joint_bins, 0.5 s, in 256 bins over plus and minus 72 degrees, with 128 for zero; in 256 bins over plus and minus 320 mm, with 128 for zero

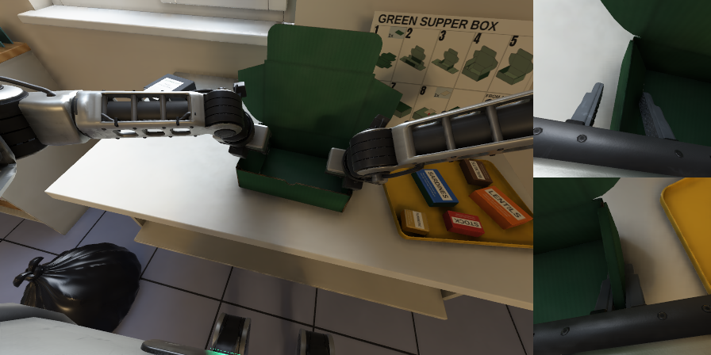R joints 102 26 -127 112 -129 62 -71, 484 -121 26, 54 -8 -84, -12 -99 1, 9. L joints 76 39 -91 109 45 -70 69, 515 116 48, 55 -8 -83, -14 -99 0, 50. Torso joints 360. Base. Camera 114 13 428, 63 11 -77, 17 -99 0

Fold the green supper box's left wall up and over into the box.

128 128 128 128 128 128 128 17 125 128 127 127 125 131 129 19 128 128 128 128
